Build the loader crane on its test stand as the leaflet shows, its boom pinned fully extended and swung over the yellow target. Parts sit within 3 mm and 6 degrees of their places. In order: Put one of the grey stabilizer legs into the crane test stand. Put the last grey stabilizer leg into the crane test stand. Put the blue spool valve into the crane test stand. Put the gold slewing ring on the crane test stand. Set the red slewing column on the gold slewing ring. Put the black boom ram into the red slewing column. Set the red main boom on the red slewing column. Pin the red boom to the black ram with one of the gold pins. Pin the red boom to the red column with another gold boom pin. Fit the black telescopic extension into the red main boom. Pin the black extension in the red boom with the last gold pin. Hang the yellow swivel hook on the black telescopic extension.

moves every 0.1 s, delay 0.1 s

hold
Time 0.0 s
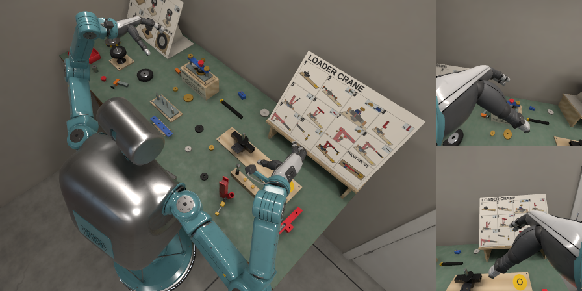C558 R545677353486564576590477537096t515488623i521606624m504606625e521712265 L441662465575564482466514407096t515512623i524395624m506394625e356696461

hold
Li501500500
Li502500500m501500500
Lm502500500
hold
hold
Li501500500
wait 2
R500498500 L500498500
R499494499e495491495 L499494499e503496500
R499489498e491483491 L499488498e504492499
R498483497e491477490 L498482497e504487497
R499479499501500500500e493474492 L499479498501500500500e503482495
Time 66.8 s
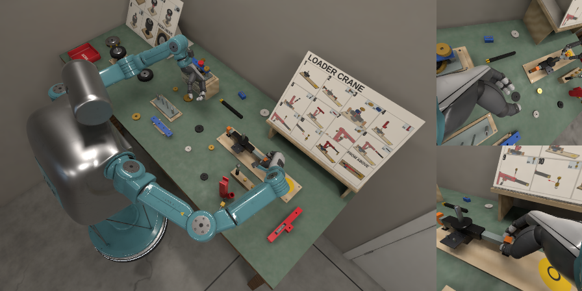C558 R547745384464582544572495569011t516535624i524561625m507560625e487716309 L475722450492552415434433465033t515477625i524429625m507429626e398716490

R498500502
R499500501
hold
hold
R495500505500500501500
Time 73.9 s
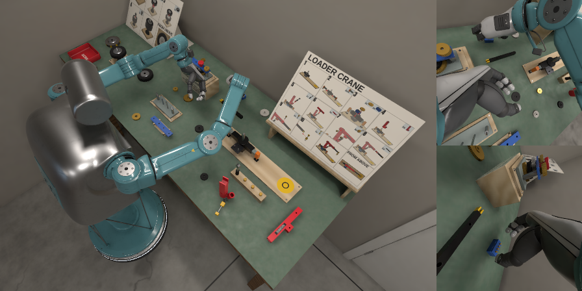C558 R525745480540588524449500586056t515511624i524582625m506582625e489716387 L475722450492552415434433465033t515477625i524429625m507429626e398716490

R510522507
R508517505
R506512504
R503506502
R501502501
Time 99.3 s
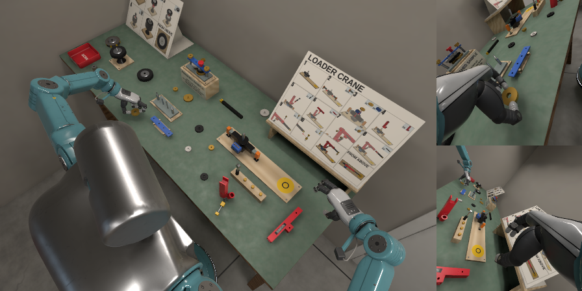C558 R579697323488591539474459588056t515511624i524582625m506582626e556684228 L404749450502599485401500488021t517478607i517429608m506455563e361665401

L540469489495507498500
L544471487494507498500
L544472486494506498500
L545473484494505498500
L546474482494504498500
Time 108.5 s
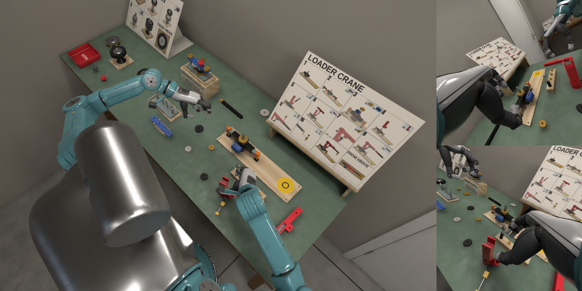C558 R514718348462590523551500586049t515515625i524579625m506579625e549705255 L482708412536591477408538506030t516485607i516422608m506456574e377690404

R487531507
R487532508
R486531507
R488528507
R491521505
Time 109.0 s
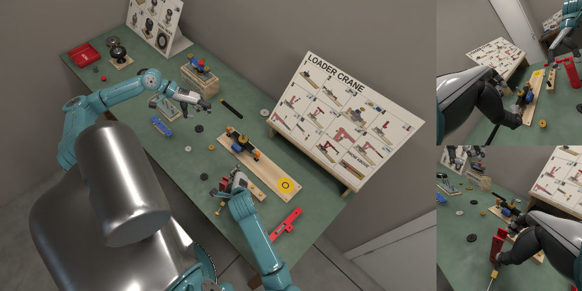C558 R508733351462590522551500586049t515515625i524579625m506579625e543713255 L482708412536591477408538506030t516485607i516422608m506456574e377690404

R494515503e496503501
R497508502e499500501
Re500500501
hold
Rt500504500i500497500m500498500
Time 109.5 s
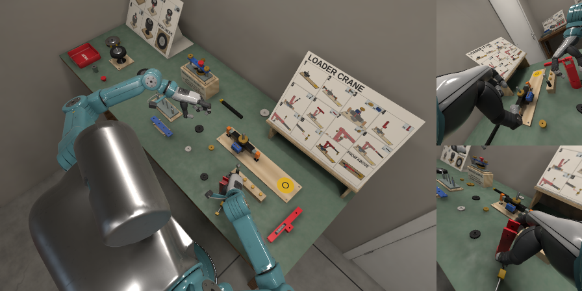C558 R505740353462590522551500586049t515515625i524579625m506579625e540715256 L482708412536591477408538506030t516485607i516422608m506456574e377690404

Rt500510500i500492500m500492500
Rt500513500i500488500m500488500
Rt500501499i500495500m500495500
Rt501511497i500494499m500495499
Rt500502500i500498500m500498500
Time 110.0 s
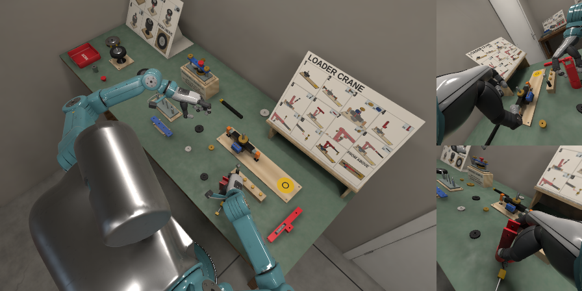C558 R505740353462590522551500586030t515525625i524569625m506569625e540715256 L482708412536591477408538506030t516485607i516422608m506456574e377690404

Ri500497500m500496500
Rt501507499i499495499m500496499
Rt503524492i499488497m499490496
Rt504534485i498484494m499485493
Rt503528489i498486496m499488495
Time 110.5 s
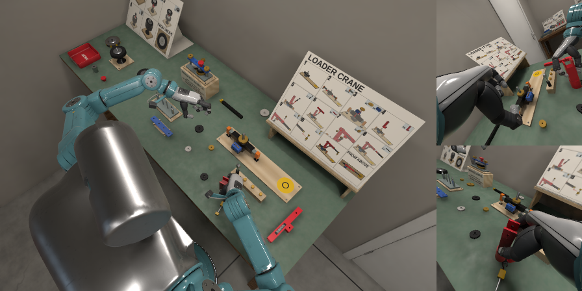C558 R505740353462590522551500586023t515528624i524567625m506567624e540715256 L482708412536591477408538506030t516485607i516422608m506456574e377690404

Rt503527490i498484495m500486495
Rt502524492i498485496m500487496
Rt502521493i499487497m500489497
Rt502517495i499490498m499491498
Rt501512497i499493498m500494498
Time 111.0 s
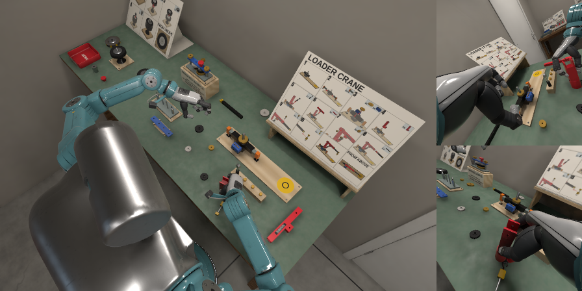C558 R505740353462590522551500586023t515528624i524566625m507567625e540715256 L482708412536591477408538506030t516485607i516422608m506456574e377690404

Rt501508498i499495499m500496499
Rt501506499i500496499m500497499
Rt501504499i500497499m500498499
hold
R500493500t500504499i500498499m500499499
R500481500t501508498i499496499m500497499
R499469502500501500500t501514497i499494499m499494499
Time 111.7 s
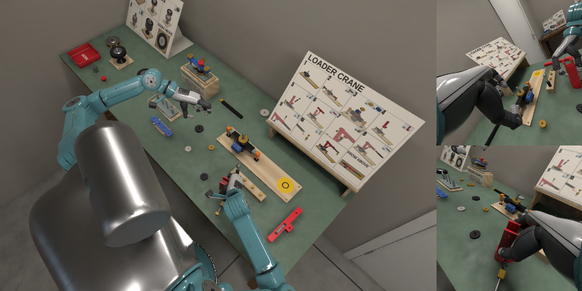C558 R505739353462590522551500586026t515526624i524566625m507567625e541715256 L482708412536591477408538506030t516485607i516422608m506456574e377690404

R499463504499502500500t502519494i499491498m499491497
R500458511497505499500
R501454521496510499500t502516496m500492497
R504454530497513499500t502513497i499493498m500493498
R508458537499512499500t502512497m500494498
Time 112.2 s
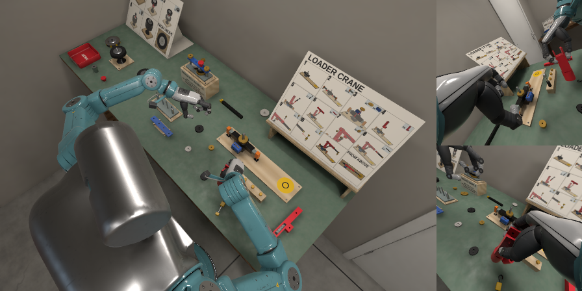C558 R506717359465591523559503580024t515528624i524566625m506567625e543710271 L482708412536591477408538506030t516485607i516422608m506456574e377690404

R514467542501510499500t501510497i499495498m500495498e502469542
R519477545502509499500t501508498i499496499m500496498e505467532
R523486548503507499500t501507498m500497498e501474526
R525494550503504500500t501511497i499495499m500496498e494483523
R525500551503503500500t502515496i499493498m499494498e491487522
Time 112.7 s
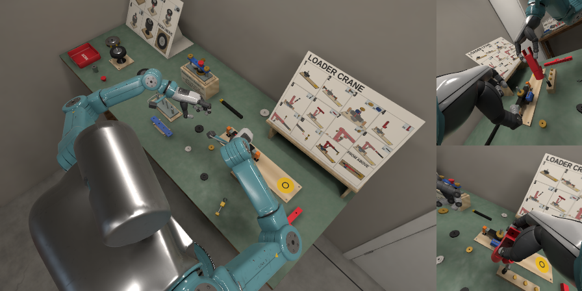C558 R515705383470591529571501570025t515527624i524566625m507567625e542696292 L482708412536591477408538506030t516485607i516422608m506456574e377690404

R525504550t502518495i499491498m499492498e488487523
R522506544502501500500t502519494i499490497m499491497e488488522
R517506535e489489517
R511505522t502517495
R506503511t502516496i499491498
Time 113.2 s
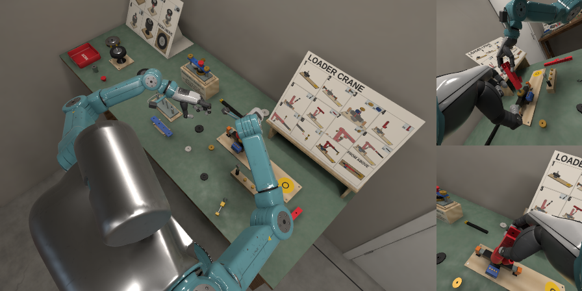C558 R525706405470590531573501568023t515528624i524566625m506566625e536689304 L482708412536591477408538506030t516485607i516422608m506456574e377690404

Rm500493498
R502503501
Rt500515496i499491498
Rt499514496i499492498m500494498
Rt499512497i499493498m500495498
Rt499510497i499494498m500496498
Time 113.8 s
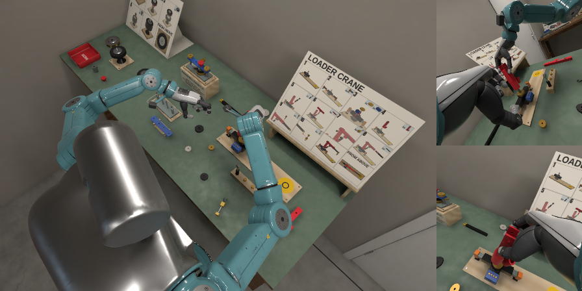C558 R526706407470590532573500568024t516527624i524566626m506566625e535687306 L482708412536591477408538506030t516485607i516422608m506456574e377690404

R501506501499500496500t499510498m500496499
R501509501498500492500
R500511501498500492500t499516496i499492498m500494498
R500512501499500494500t500519495i499491498m500493498e502498500
R501512500t499517495e504497499
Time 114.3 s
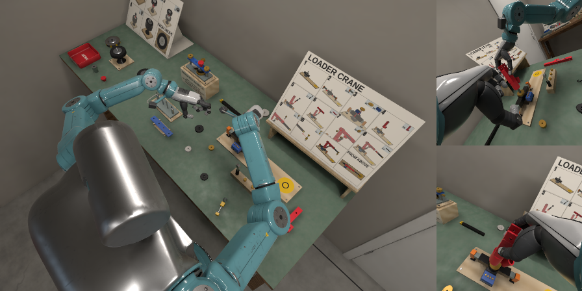C558 R526708407478593531573494568024t516527624i523566625m506566625e534687307 L482708412536591477408538506030t516485607i516422608m506456574e377690404

R502512500t499516496m500494498e504498498
R502513499t498514496i499492498
R502513499t498513497m499495498
Rt498512497i500493498
R502508500499500499500
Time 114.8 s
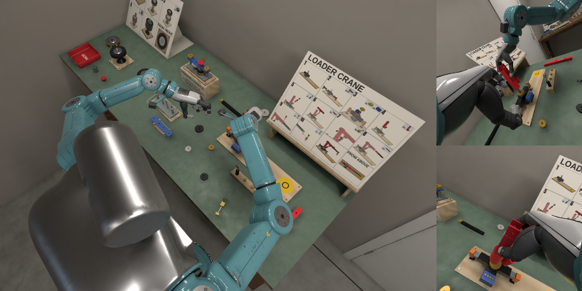C558 R526711407480593531573493568024t516527624i523567626m507566625e536686306 L482708412536591477408538506030t516485607i516422608m506456574e377690404

Rm500496499
hold
R502507499t498514496i499492498m500495498
hold
hold
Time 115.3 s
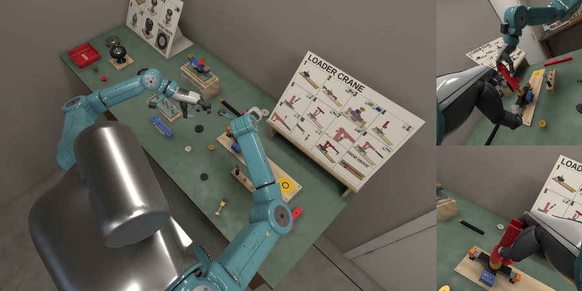C558 R526711407480593531572493569024t516527624i524566625m506566625e536686306 L482708412536591477408538506030t516485607i516422608m506456574e377690404

R502504499t498516495
R502501499t498518495i498491498m500493498
R502499500t499519495i498490498
R501497500m499491497
Rt502517495m499492497
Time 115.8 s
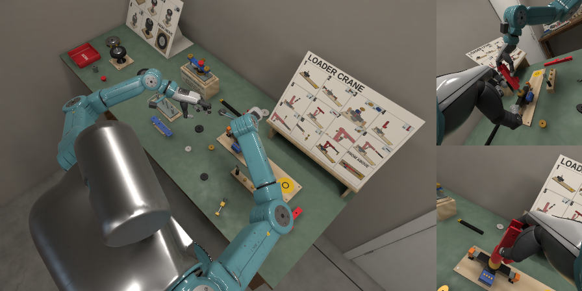C558 R526711407480593530573493568024t513528624i524566625m507567625e536686306 L482708412536591477408538506030t516485607i516422608m506456574e377690404

Rt503514497i499493498m499493498
Rt503510497i499495498m500495498
Rt502507499i500496499m500496499
Rt502506499i500498499m500498499
Rt502508498i500497499m500497499
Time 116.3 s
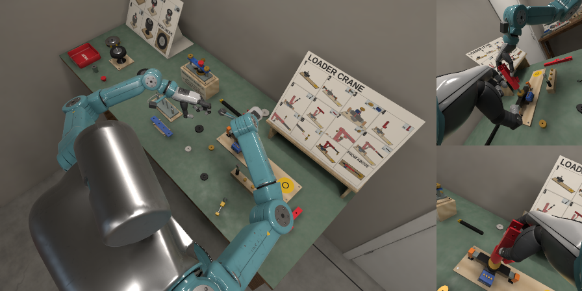C558 R526710407481593530573493569025t513526624i524566625m506567625e536685306 L482708412536591477408538506030t516485607i516422608m506456574e377690404

hold
R499499499500502499500t502509498i499496499
R499499499501505496500t502512497i499494499m500495498
R498499499501506495500t502515496i499493498m500494498
R498501499501505496500m500493498e499497502
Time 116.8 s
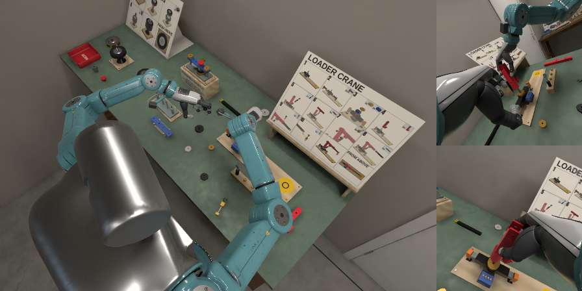C558 R526710407485594532575490565025t514527624i524566625m506567625e535686307 L482708412536591477408538506030t516485607i516422608m506456574e377690404

R499503500500503497500i499492498
R500505500i499493499e503495500
R500505500e504496499
Rt502513497m499494498
R501505499t501511497i499493498
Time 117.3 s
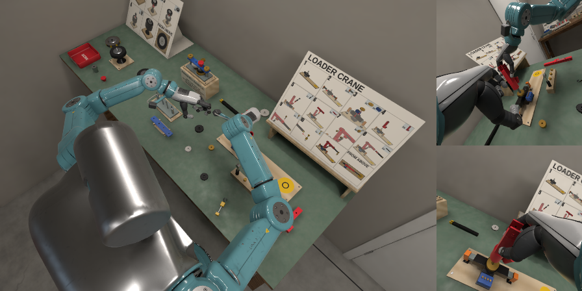C558 R526711407490594533577487562024t515528624i524566626m507567625e536684307 L482708412536591477408538506030t516485607i516422608m506456574e377690404

Rt501510498i499494498m499495498
Rt501509498
hold
Rt501513497i499493498m500494498
R501504500t501516496i499492498m500493498
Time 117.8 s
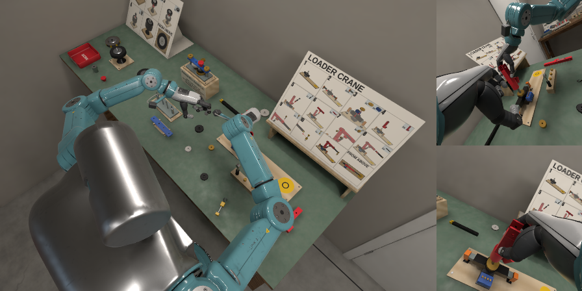C558 R526711407490594533577487562024t516527624i524566625m506566625e536684307 L482708412536591477408538506030t516485607i516422608m506456574e377690404

R501502500
R500499500
R500497500t501515496
R500496500t501513496
R500496500t501512497i499493498m500494498
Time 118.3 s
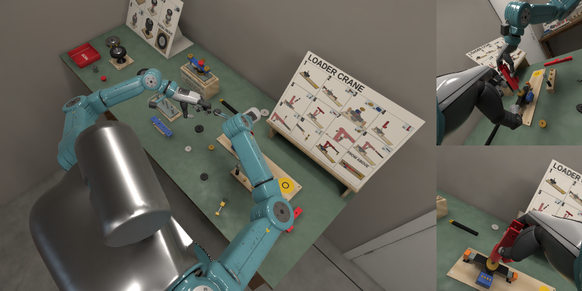C558 R526711407489594532577487562024t515527624i524566625m506567625e536683308 L482708412536591477408538506030t516485607i516422608m506456574e377690404

Rt501511497m500495498
R500498500t501511498i499494499
Rt501510498i499495499
hold
Rt501510498m500496499
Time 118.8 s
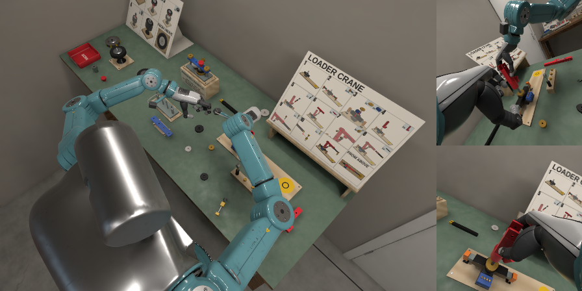C558 R526710407490594532577487562025t515527624i524566626m507566625e536683308 L482708412536591477408538506030t516485607i516422608m506456574e377690404

Rt500508498i500496499m500497499
R500500500499499501500t500507498i500497499m500498499
R501500500496498501500t501506499e501491502
R501500500496498500500t501505499
R501502500497499500500t501509498i499496499m500496499e501491502
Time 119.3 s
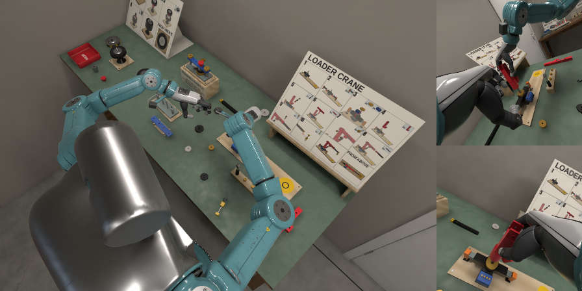C558 R526710407488595529576490564025t515526624i524566625m507567625e536682308 L482708412536591477408538506030t516485607i516422608m506456574e377690404

R500505500t502512497i499495499m499495498e502495500
R500505500500500500500t502513497
R500505499i499494499
Rt501513496i499493498m500494498
hold
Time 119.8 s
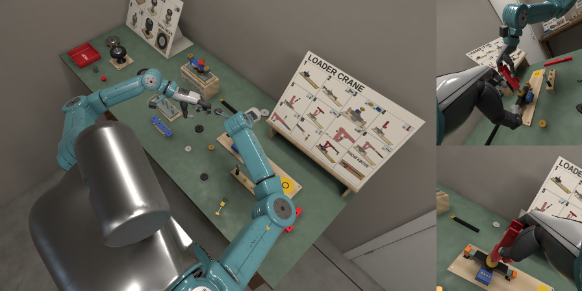C558 R526712407488595527576491565024t515527624i524566626m506567625e537680308 L482708412536591477408538506030t516485607i516422608m506456574e377690404

R500499500t501512497
Rt501513496
Rt502516496i499492498m500493498
Rt502517496
R500500500t502517495m499492497
R500505500t502516496m499493497
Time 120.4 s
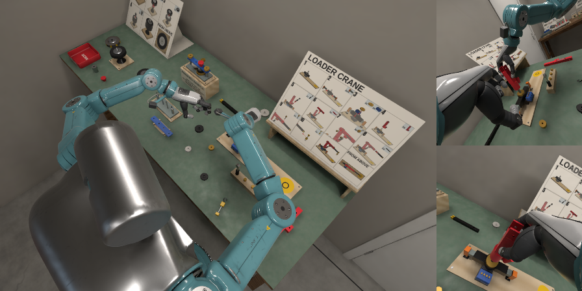C558 R526712407488595527576491565024t515527624i524566625m507566625e537680308 L482708412536591477408538506030t516485607i516422608m506456574e377690404

R500511500t502514497i499493499m500494498
R499515500t501512497
R499514500t501511497i499494498m500495498
R500511500t501508498i500495499m500496499
R500508499t501506499i500497499m499497499
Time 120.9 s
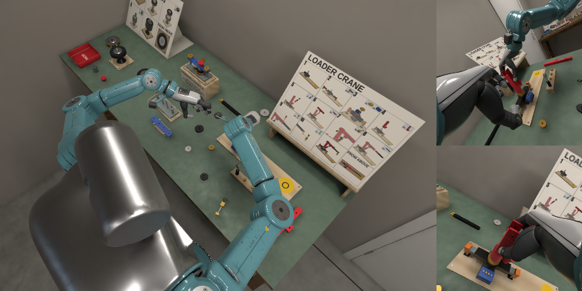C558 R526718407488595527576491565024t515527624i523566626m507566625e536683308 L482708412536591477408538506030t516485607i516422608m506456574e377690404

R500504499t501506499m500498500
R500501500t501505499m500498499
Ri500497499
hold
Rt501507498
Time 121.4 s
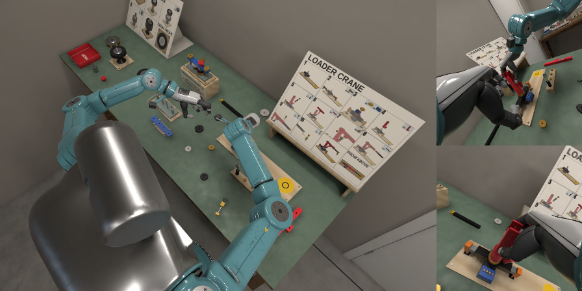C558 R526720407488595527576491565025t515527624i524567626m507567625e535684308 L482708412536591477408538506030t516485607i516422608m506456574e377690404

Rt501510498i499495499m499496499
Rt501512497i499494498m499494498
R500501500t500506499i499497499m500497499
Rt500499500i501500500m501500500
Rt500498500i500501500m501501500
Rt500498500i500502500m500502500
Rt500498500i500502500m500503500
Rt500497500i500503500m500503500
Rt500492500i500509500m500508500
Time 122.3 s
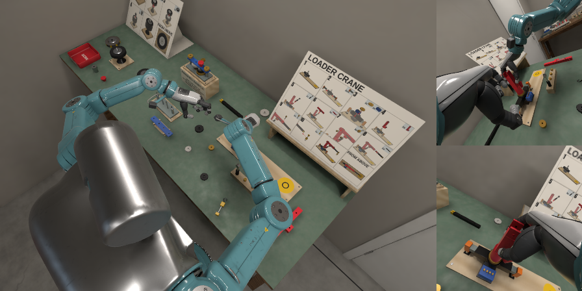C558 R526721407488595527576491565030t515524624i524569626m507570625e535684307 L482708412536591477408538506030t516485607i516422608m506456574e377690404

Rt500490500i500510500m500509500
hold
hold
Rm499501500
hold
hold
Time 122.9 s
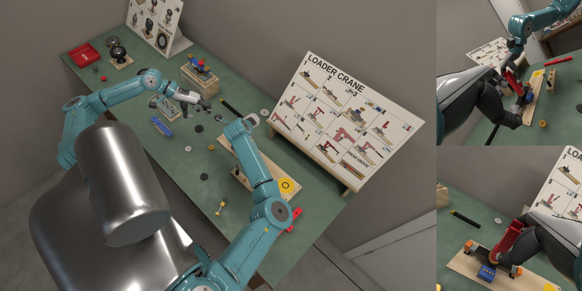C558 R526720407488595527576491565050t515514624i524579626m507579625e535684307 L482708412536591477408538506030t516485607i516422608m506456574e377690404

hold
R501488496
R503475493
R504468491e511484496
R504469491e511483496
R504468491
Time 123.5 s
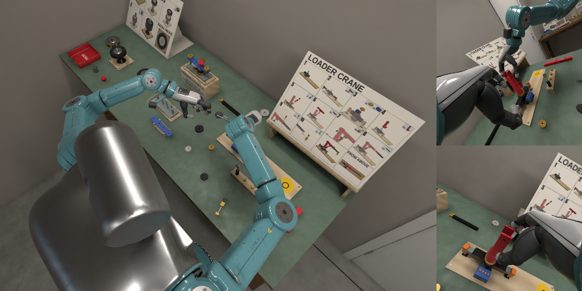C558 R527712404488595528576491565050t515514624i524579626m506579625e538681306 L482708412536591477408538506030t516485607i516422608m506456574e377690404

R504469489t500503500i499497500m500497500
R504476481500500501500t500506500i499495500m500495500
R503488473500501502500i500495500m500495500
R496510467499500502500i500498500m500498500
R489528465497500501500t501516497i499492499m500492498
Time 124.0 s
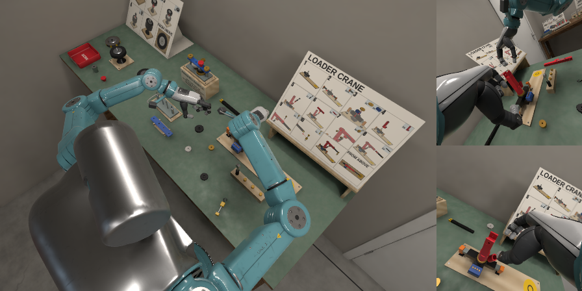C558 R529699396487595528576491564042t515518624i524575626m506575625e545676301 L482708412536591477408538506030t516485607i516422608m506456574e377690404

R486540467496499500500t500502500i500497500m500498500e508521479
R486543470495498500500t501512497i499492498m500493498
R488543469494498500500t500493501i501503500m500503501
R491541469494498500500
R494533474495498500500
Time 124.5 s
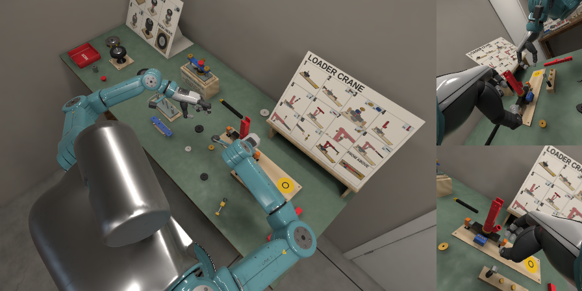C558 R523718378486597521575496566025t516529623i523568624m506569624e549687290 L482708412536591477408538506030t516485607i516422608m506456574e377690404

R497523480496499500500
R499512489
R499505495
hold
hold
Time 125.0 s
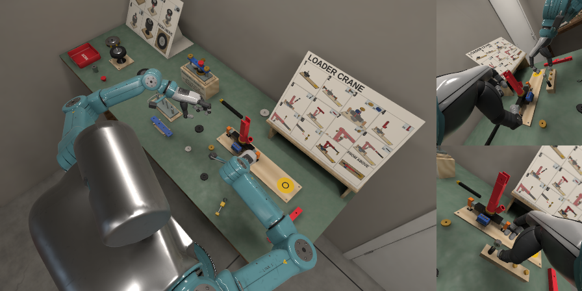C558 R521728369486598516574499567037t515521624i524573625m506573625e550693284 L482708412536591477408538506030t516485607i516422608m506456574e377690404

hold
R499514503499498501500e499502500
R497528505e496508500
R495534505499498500500
R495533504500499500500
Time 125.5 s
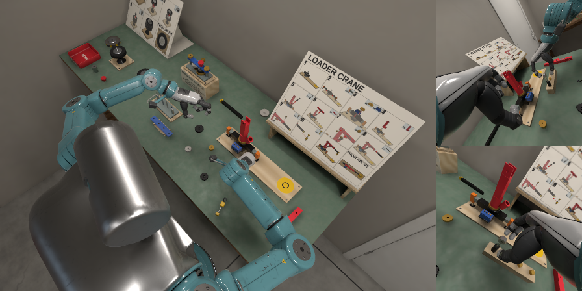C558 R520736370485598514573501569037t515521624i524573625m506573625e549694284 L482708412536591477408538506030t516485607i516422608m506456574e377690404

R496526504
R497518503
R498508501
R500503500
hold
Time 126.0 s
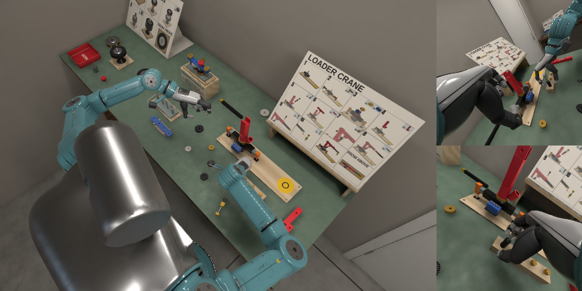C558 R519746372485598515572501569037t515521624i524573625m506573625e545699284 L482708412536591477408538506030t516485607i516422608m506456574e377690404

Rt500502500i500498500m500497500
Rt500508500i500492500m500492500
Rt500511500i500489500m500488500
Rt500511500i500489500m500488500
Rt500509500i500495500m500495500
Rt500502500i500495500m500496500
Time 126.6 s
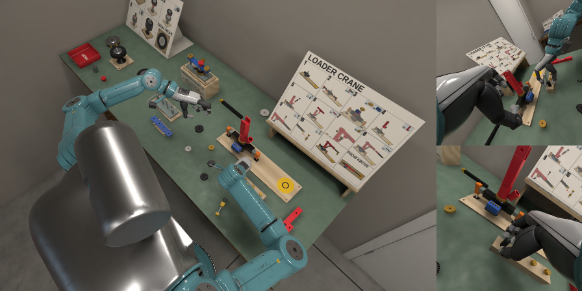C558 R519746372485598515572501569017t515530624i524563625m506562626e545699284 L482708412536591477408538506030t516485607i516422608m506456574e377690404

Rt500502500i500496500
Rt500505498i499497499m500496498
Rt502522492i498490496m500489494
Rt504534483i497484492m499483490
Ri497484493m499483491
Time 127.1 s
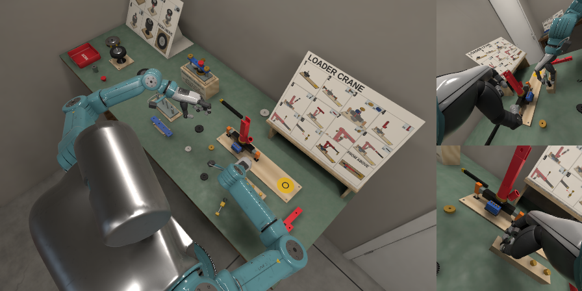C558 R519746372485598515572501569008t516536623i524558625m506558625e545699284 L482708412536591477408538506030t516485607i516422608m506456574e377690404

Ri496484493m498482490
Rt503529486i496485494
Rt504526488i496486495m495483492
Rt505523490i497490496m494484492
Rt505518493i497493497m496486494
